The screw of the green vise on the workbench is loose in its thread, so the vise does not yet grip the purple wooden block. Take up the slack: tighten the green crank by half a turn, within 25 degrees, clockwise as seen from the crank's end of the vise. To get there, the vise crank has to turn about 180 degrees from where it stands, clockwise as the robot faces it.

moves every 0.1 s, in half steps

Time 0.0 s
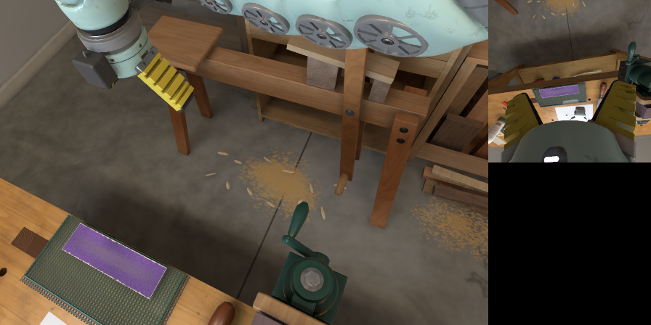C560 R456580327499600501590501457087e495532314

R500500500500500500474
R504502500496504502500
R508506498490508505500
R518512497481514507500
R524514496474520512500e548506536
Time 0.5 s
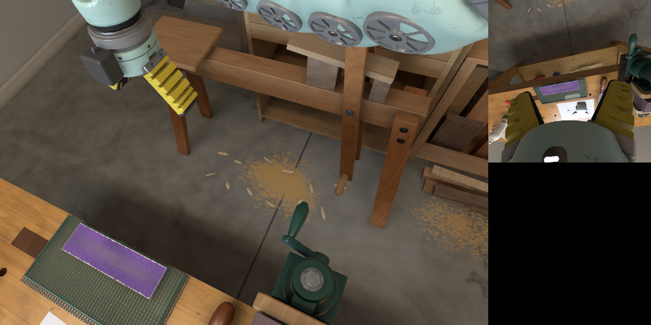C560 R457581327496600494588501452083e498533316

R536512491464528513500
R545508487457536514500
R551508484451540512500
R558506481447542510500
R560502482446542507500e590526529
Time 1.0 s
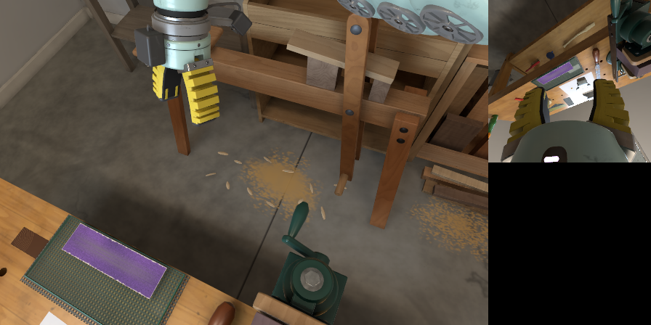C560 R470584323478589459568484428062e517539326

R561500481446540505500
R562498482447540503500
R562496482445540502500
R564498480446540500500
R561496481446540500500
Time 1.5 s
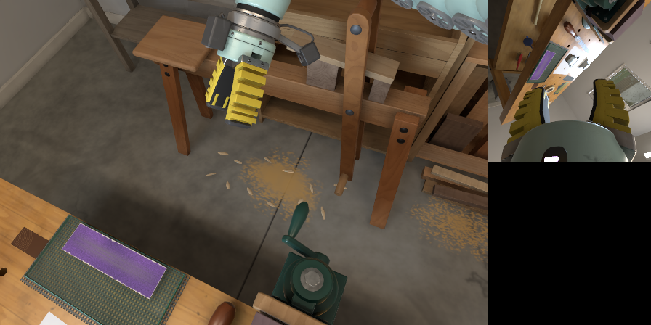C560 R485584319460566437545454423062e539546328

R562496482448540501500e585526479
R565496481448540501500e585522472
R564494483449540500500e583518466
R564494480449540500500e580516460
R564494483449540500500e578514456
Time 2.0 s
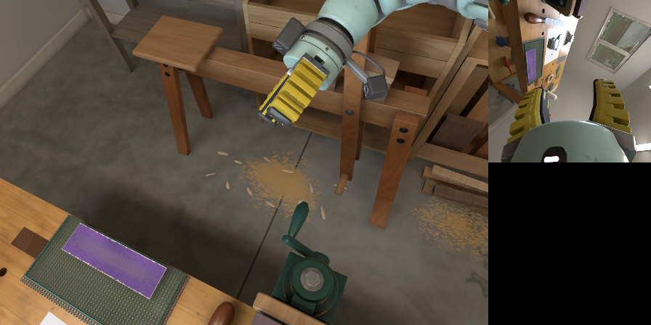C560 R501582314436536432520422441062e560552321

R565494481448540501500e575512449
R567494482448540501500e570512446
R567494482447538503500
R566494484451532503500
R553490485457526505500
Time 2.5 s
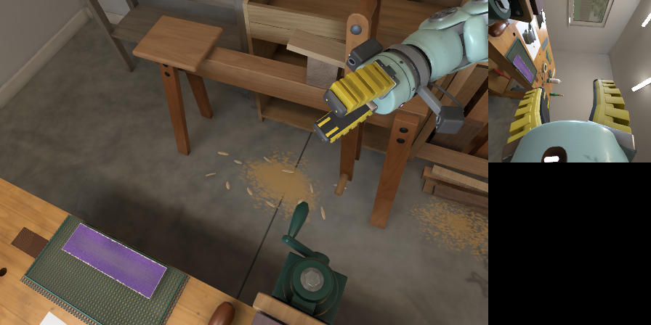C560 R519581310414505449506402480062e577555307

R544494489465520504500
R533494492474514505500
R519496495484506504500
R507498497493502503500
hold
